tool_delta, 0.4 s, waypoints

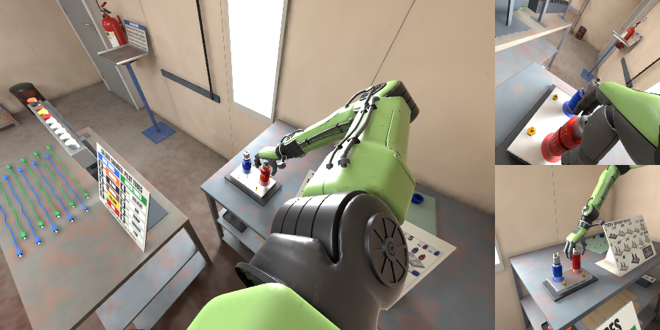R 79 656 529, 0 100 -1, -76 0 65, 62, tips 15 8 124, 24 85 126, 6 85 125, -10 40 66. Base. Head -52 50. Camera 1628, 0 77 64, 100 0 0

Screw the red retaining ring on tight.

R501499497497486457501t500501500i500500500m500501500r500500499 B500500500
